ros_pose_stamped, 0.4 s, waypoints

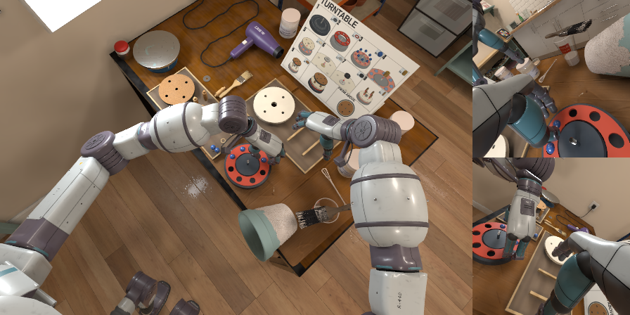R 899 -215 903, 1 0 -100, 38 92 0, 119, tips 21 -14 151, 30 130 153, 6 130 154. L 801 -100 818, 0 0 -100, -30 95 0, 27, tips 21 -34 153, 34 -82 154, 9 -82 154. Base. Camera 481 -184 1695, 29 18 -94, 51 -86 -1
right_pose: {position: {x: 0.8995, y: -0.2148, z: 0.9034}, orientation: {x: 0.194, y: 0.981, z: -0.001, w: 0.003}}
right_gripper: {position: 0.1190}
right_thumb: {thumb_x: 0.0211, thumb_y: -0.0140, thumb_z: 0.1513}
right_index: {index_x: 0.0299, index_y: 0.1300, index_z: 0.1533}
right_middle: {middle_x: 0.0061, middle_y: 0.1304, middle_z: 0.1541}
left_pose: {position: {x: 0.8013, y: -0.1004, z: 0.8185}, orientation: {x: 0.153, y: -0.988, z: 0.002, w: 0.002}}
left_gripper: {position: 0.0268}
left_thumb: {thumb_x: 0.0211, thumb_y: -0.0345, thumb_z: 0.1530}
left_index: {index_x: 0.0341, index_y: -0.0816, index_z: 0.1544}
left_middle: {middle_x: 0.0093, middle_y: -0.0817, middle_z: 0.1541}
base: {forward: 0.0000, left: 0.0000, turn_left: 0.000}

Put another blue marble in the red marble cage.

right_thumb: {thumb_x: 0.0219, thumb_y: -0.0140, thumb_z: 0.1515}
right_index: {index_x: 0.0299, index_y: 0.1302, index_z: 0.1538}
right_middle: {middle_x: 0.0060, middle_y: 0.1302, middle_z: 0.1541}
left_pose: {position: {x: 0.8232, y: -0.0709, z: 0.8300}, orientation: {x: 0.103, y: -0.995, z: 0.018, w: 0.000}}
left_gripper: {position: 0.0238}
left_thumb: {thumb_x: 0.0221, thumb_y: -0.0375, thumb_z: 0.1530}
left_index: {index_x: 0.0331, index_y: -0.0807, index_z: 0.1544}
left_middle: {middle_x: 0.0093, middle_y: -0.0807, middle_z: 0.1541}
base: {forward: 0.0000, left: 0.0001, turn_left: 0.000}
